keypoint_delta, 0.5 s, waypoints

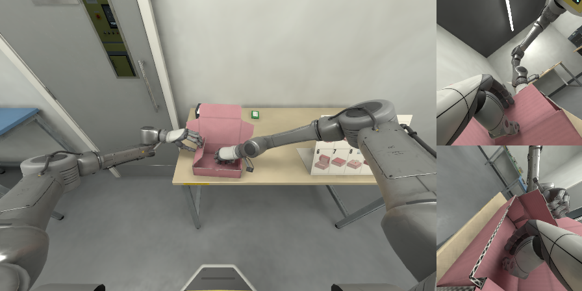R 32 618 487, -4 93 35, -99 -8 11, 15, tips 17 40 131, 24 72 134, 6 70 134, -11 74 131. L -106 515 500, 73 68 -2, -68 73 2, 37, tips 14 -20 135, 25 -73 135, 7 -73 135, -11 -74 131. Base. Head 0 45. Camera 637, 0 71 71, 100 0 0

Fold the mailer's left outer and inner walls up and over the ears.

R501505499521502497484500501t497484504i501503502m500503501r500500500 L502502500478514499495511500t501497500i500489500m500493500r500493500 B500500500
